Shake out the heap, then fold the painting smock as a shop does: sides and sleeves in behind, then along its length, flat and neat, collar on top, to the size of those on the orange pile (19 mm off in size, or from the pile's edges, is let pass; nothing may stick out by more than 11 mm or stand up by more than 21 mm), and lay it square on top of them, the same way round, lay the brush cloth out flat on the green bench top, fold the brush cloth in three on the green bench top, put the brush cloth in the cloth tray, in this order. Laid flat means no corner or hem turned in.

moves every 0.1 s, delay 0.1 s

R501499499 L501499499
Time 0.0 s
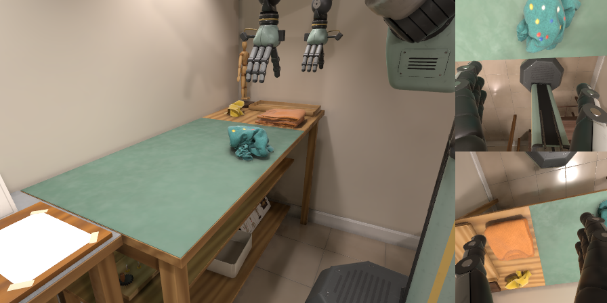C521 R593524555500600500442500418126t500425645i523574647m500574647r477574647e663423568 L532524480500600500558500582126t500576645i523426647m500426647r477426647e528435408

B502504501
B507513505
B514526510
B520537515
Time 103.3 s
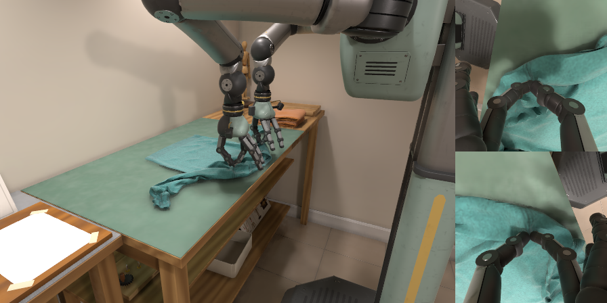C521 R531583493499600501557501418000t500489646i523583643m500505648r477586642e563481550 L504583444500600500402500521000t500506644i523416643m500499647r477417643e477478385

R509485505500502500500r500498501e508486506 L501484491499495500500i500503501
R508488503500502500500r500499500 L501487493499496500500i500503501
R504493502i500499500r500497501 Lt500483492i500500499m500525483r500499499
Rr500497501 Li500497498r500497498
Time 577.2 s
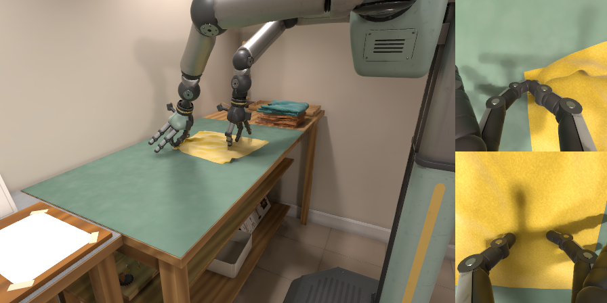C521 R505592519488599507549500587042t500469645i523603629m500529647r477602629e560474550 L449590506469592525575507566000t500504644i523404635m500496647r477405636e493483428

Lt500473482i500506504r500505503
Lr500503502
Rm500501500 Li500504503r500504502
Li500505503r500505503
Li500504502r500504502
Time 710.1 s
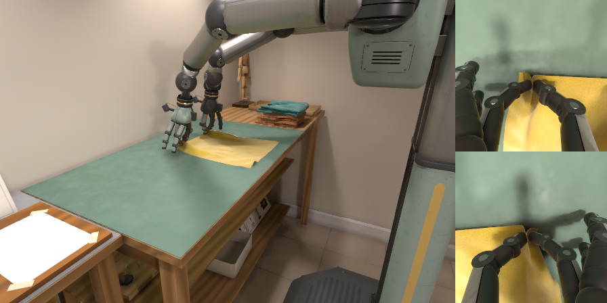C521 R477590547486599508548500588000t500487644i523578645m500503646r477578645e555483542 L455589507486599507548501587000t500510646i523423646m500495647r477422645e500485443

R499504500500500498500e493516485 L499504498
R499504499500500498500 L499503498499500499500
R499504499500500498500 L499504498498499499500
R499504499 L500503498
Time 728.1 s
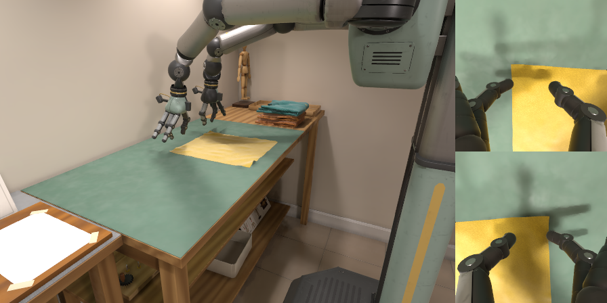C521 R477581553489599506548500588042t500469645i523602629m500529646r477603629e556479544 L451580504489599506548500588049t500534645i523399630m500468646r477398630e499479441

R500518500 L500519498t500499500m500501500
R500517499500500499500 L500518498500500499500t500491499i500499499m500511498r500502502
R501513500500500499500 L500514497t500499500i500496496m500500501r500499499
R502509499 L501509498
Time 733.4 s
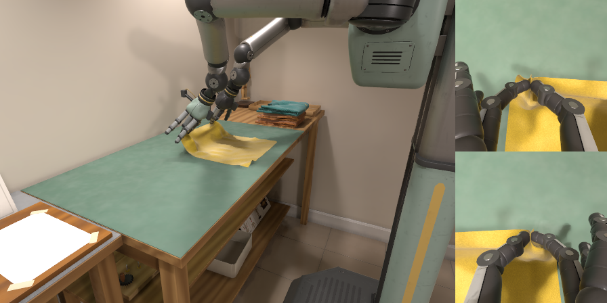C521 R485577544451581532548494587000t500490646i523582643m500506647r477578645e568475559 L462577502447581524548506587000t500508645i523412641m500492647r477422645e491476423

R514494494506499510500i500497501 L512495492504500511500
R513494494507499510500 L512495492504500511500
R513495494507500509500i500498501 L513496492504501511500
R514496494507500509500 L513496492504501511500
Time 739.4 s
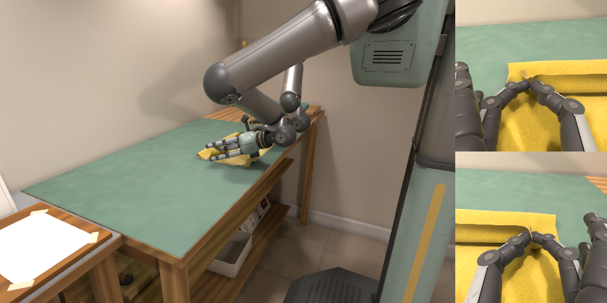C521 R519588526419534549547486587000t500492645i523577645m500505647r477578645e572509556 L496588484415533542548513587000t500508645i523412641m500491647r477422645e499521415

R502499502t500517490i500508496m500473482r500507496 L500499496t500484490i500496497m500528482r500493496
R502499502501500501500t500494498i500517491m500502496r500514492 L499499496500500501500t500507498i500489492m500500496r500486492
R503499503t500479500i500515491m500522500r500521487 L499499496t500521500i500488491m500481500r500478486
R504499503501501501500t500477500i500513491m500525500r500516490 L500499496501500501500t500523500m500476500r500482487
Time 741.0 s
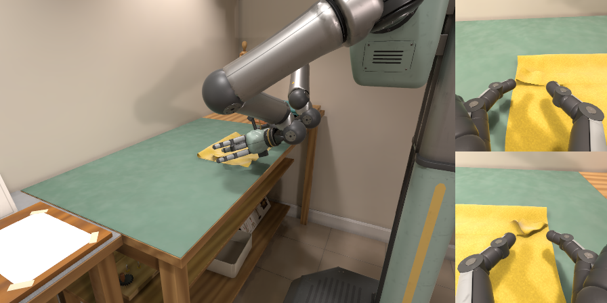C521 R529585525421537548548488587043t500469645i523602629m500529646r477602629e579511561 L502585477417537541548511587042t500531645i523397629m500471646r477399631e499525404

R511494495497500498500 L511495494499499496500
R511491495496501495500 L510492493498499494500
R510489494494501492500 L510488493497499491500
R511488495493501491500 L511487495496499489500
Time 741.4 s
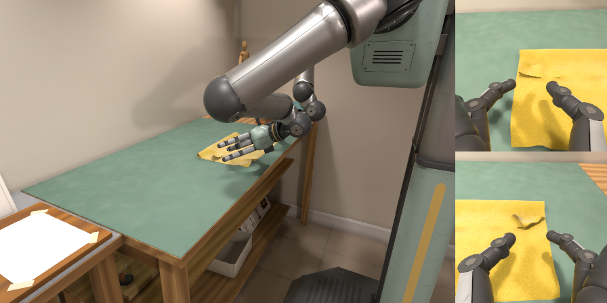C521 R533582523424545547548490587043t500469645i523602629m500529646r477602629e586512566 L507582474420545539548510587042t500531645i523397629m500471646r477399631e501528397

R511486495492500490500 L511487495496499489500
R511486495492500490500 L511487496496500489500
R510486494493501491500 L511487496496500489500
R510487494493500492500 L511487496497500489500
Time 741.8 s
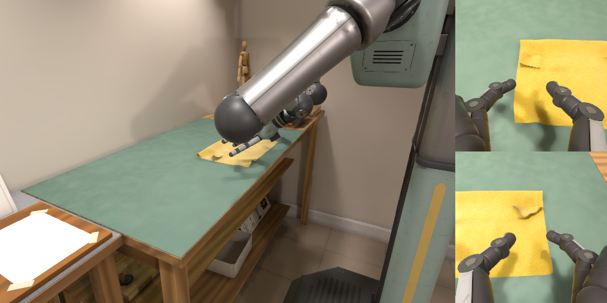C521 R538577521432560542548493588043t500469645i523603629m500529646r477602629e604516573 L511578472427559535548507587042t500531645i523397629m500471646r477399631e507534383

R509488496494500492500 L509488495497500491500
R505491498 L504492496498500495500
R502497499499499499500
L499499500
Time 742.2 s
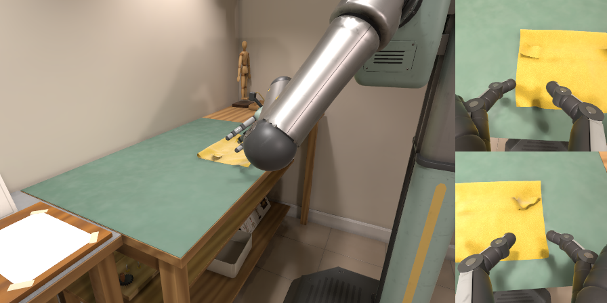C521 R542573519440571537548495588043t500469645i523603629m500529646r477602629e625526572 L515573470436571531548505588042t500531645i523397629m500471646r477399631e520544372

hold
hold
hold
hold
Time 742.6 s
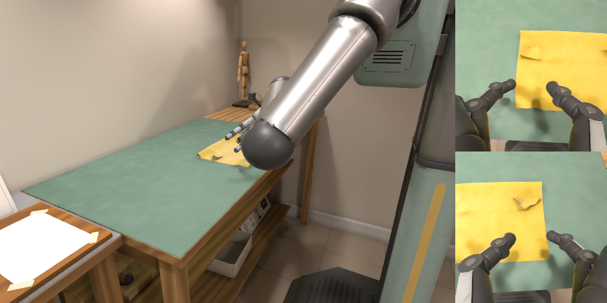C521 R541573519440571537547495588043t500469645i523603629m500529646r477602629e625526572 L514574470436570531548505587042t500531645i523397629m500471646r477399631e520544372

R501499498 L501499499
Re497498501
hold
hold
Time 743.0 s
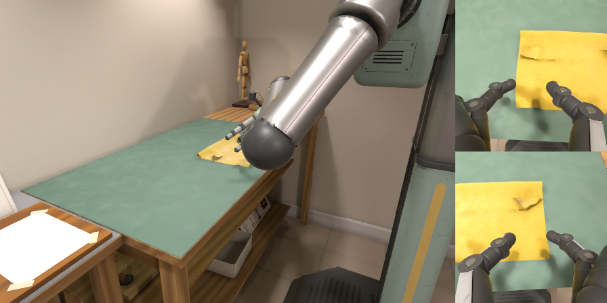C521 R541573519440571537547495588043t500469645i523603629m500529646r477602629e624526572 L514573470436570531548505587042t500531645i523397629m500471646r477399631e520544372

hold
Le504504501
L501499500e513511501
Le520516502
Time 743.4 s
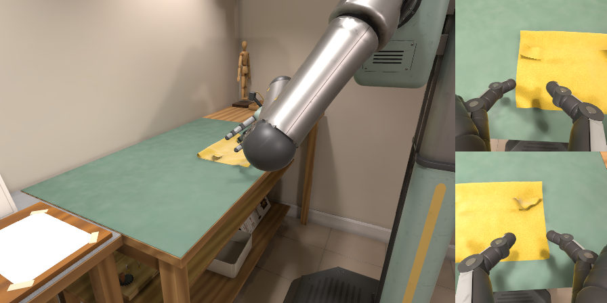C521 R541573519440571537547495588043t500469645i523603629m500529646r477602629e624525573 L514573470436570531548505587042t500531645i523397629m500471646r477399631e520544372

Le522517504
Le523516505
R499499501500501501500 L499499500e521514506
R489499506499502503500 L489499504504497500500
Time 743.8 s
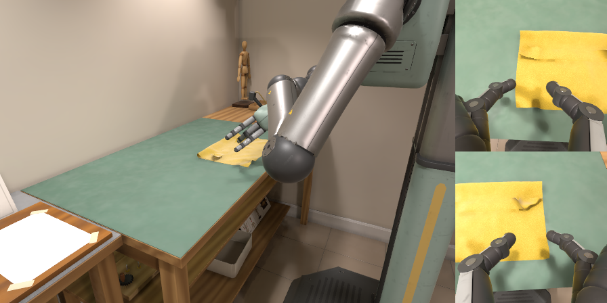C521 R541573519440571537548495588043t500469645i523603629m500529646r477602629e624525573 L514573470436570531548505587042t500531645i523397629m500471646r477399631e530552373

R479499512497503506500 L478500509508494500500
R473500515496504507500 L471500512510494500500
R473501515496505507500 L471499512511494500500
R474500513496505507500 L473499512510494499500
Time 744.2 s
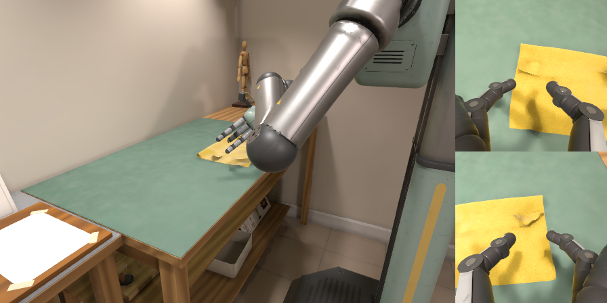C521 R533573524436567537552502586043t500469645i523603629m500529646r477602629e620521574 L506573474434567534542496590042t500531645i523397629m500471646r477399631e522547376

R475499513496504508500 L473499512510494499500
R479500512497503507500 L477499510509495499500
R480500512498503505500 L479499508508495499500
R482501510497503504500 L481500508507495499500e465442530
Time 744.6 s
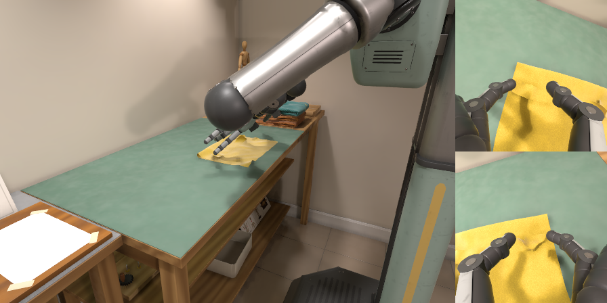C521 R520573531431561538557513581043t500469645i523603629m500529646r477602629e607508578 L493573480431561538534480592042t500531645i523397629m500471646r477399631e502528384

R482500510497503505500e484483500 L480500508507495499500
R480499511497504506500 L478500508507495499500e478439526
R483500504496503503500 L483500506505496498500
R491498500495502499500 L491497503502497495500e499495502
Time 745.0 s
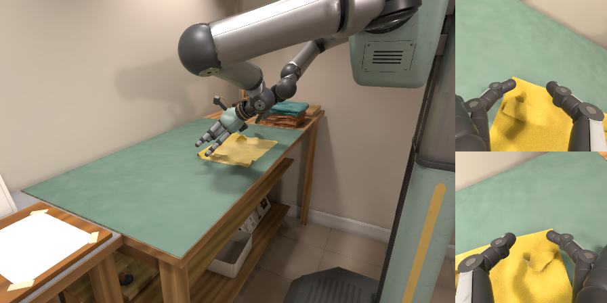C521 R511573535428558539559521577043t500469645i523603629m500529646r477602629e600500578 L483574484428557540527470592042t500531645i523397629m500471646r477399631e489503396

R499498500496502495500e526546493 L499499500499497493500e504515496
R501497502496502495500 L500498500498497493500
R499497501495502495500 L500498500498497492500e503509504
R498498502495503493500e500548473 L499499500498496491500
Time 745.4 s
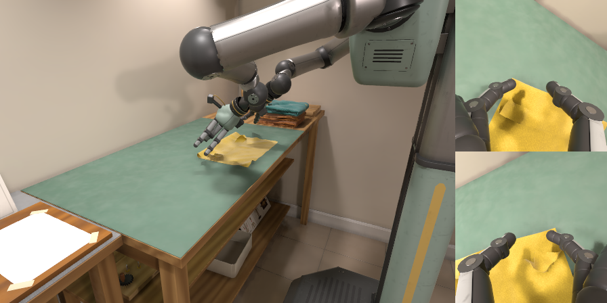C521 R510573535433565536563523574043t500469645i523603629m500529646r477602629e608515575 L482574485433565536519468593042t500531645i523397629m500471646r477399631e490505396

R499499503494503492500 L498498501498496490500
R496497497494502494500e475513482 L498499501498496490500e498494507
R495496491495501496500e463474505 L499499500499497492500
R498497499497502495500e462442520 L500498500499497494500e497491506
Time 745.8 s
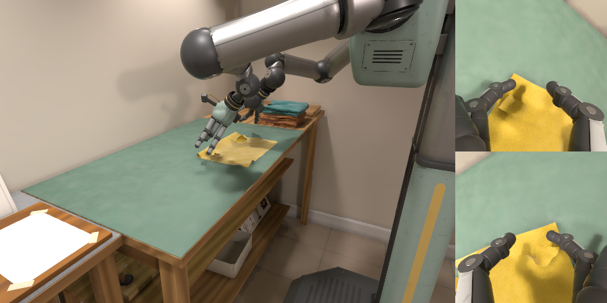C521 R509573534441575531567524570043t500469645i523603629m500529646r477602629e605530565 L481574485442575530509469595042t500531645i523397629m500471646r477399631e490505399

R503499509497504494500e473444518 L500498500499497495500
R503499508497503495500e486469508 L501498500499498495500e498492504
R502499503497502495500 L500498500499498495500
R499498500494502493500e489487499 L499498501498497492500e497487505
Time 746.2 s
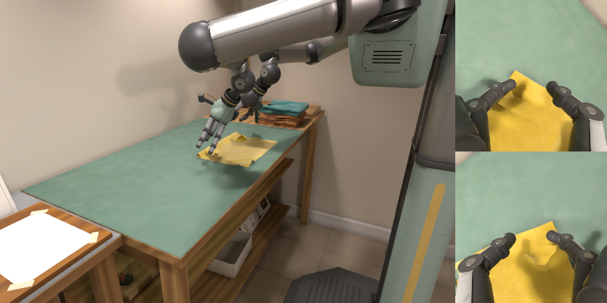C521 R510574537448580530572522566043t500469645i523603629m500529646r477602629e594511571 L481573485447580527503470595042t500531645i523397629m500471646r477399631e489501400

R497498500491503490500e486480500 L498499501498495487500e496481507
R497498501490504489500e485478499 L497498501497494485500e496480506
R498498501490505489500e485479498 L498498501497494484500e497481507
R501498499491507490500e487481497 L501499499498491487500e498483508
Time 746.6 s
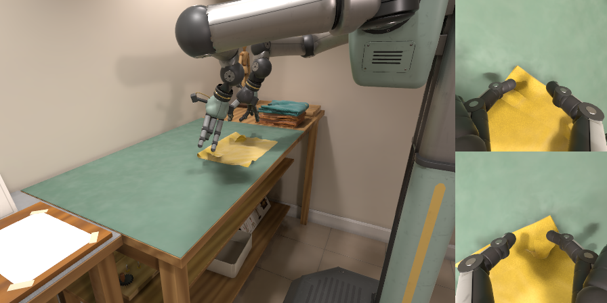C521 R509574537462590521578519559043t500469645i523603629m500529646r477602629e589503571 L480573486461590520490474596042t500531645i523397629m500471646r477399631e488494403

R505499497493509493500e488484496 L504500496499487490500e499486509
R507501496495510495500e489486497 L506501494500485492500e500487510
R508502496495510495500e490488497 L507502493499485493500e500489509
R507501496495511494500e491487496 L506501495499485493500e500489510
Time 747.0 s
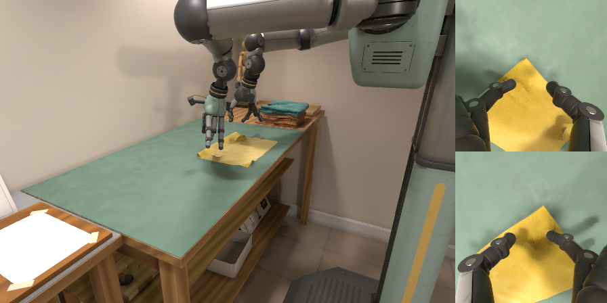C521 R511574536474595516587516546043t500469645i523603629m500529646r477602629e584496570 L482574484472595513468478592042t500531645i523397629m500471646r477399631e487488406

R507501497495511494500e492487496 L505502495499484492500e501489509
R507502497495510495500e493488497 L506503494499485492500e501490507
R507503496495511495500e493488497 L506502494500485493500e501490506
R507502496495511495500e493489497 L506502495500484493500e501491505
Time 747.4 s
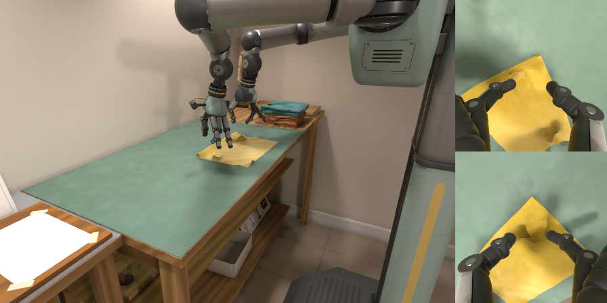C521 R514576535484598512595512529043t500469645i523603629m500529646r477602629e581490569 L484576482481598506445485582042t500531645i523397629m500471646r477399631e487483409

R507502496495511495500e494490497 L505502495499485493500e500492506
R508503496494511495500e495491497 L506503494499485492500e501493504
R507502497494510495500e496490498 L505501495500485492500
R508503497495510495500e496492497 L506502495499485493500e500499500
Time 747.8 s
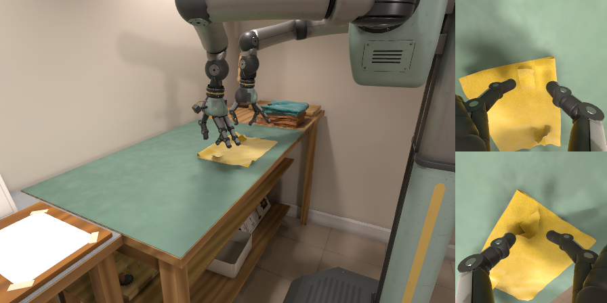C521 R517577533493600505599506512043t500469645i523603629m500529646r477602629e579485568 L487577480492600502425492566042t500531645i523397629m500471646r477399631e488478411

R507502496495511495500e496492497 L506502494499485493500e501493503
R505501497496508496500 L504500496500489495500
hold
hold
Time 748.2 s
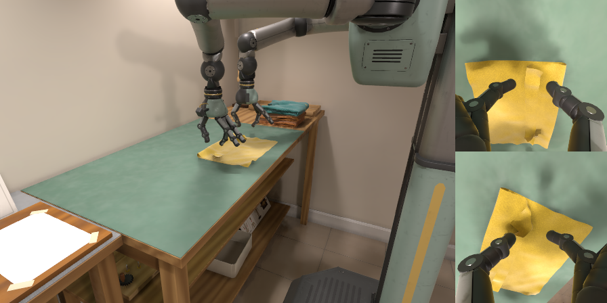C521 R519578532500600500600500499043t500469645i523603629m500529646r477602629e577482568 L489578478500600500414500552042t500531645i523397629m500471646r477399631e488477410

L500499500500500500500
hold
L501499499
hold
hold
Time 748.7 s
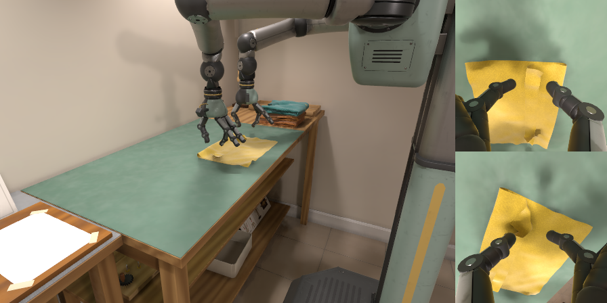C521 R519578532500600500600500499043t500469645i523603629m500529646r477602629e577482568 L488578478500600500414500551042t500531645i523397629m500471646r477399631e488477410

R501499500
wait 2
R501501503500503494500t500499500m500501500e489494491 L500501500497500495500t500501500m500499500e503495514
R501502506499506489500t500495500m500505500e480490484 L499502501494499490500t500505500m500495500
R500502508498507487500t500492500m500508500e477490480 L497502503493499489500t500508500m500492500e507500527
R500502508498508486500t500492500m500508500e475492477 L497504503493499488500t500508500m500492500
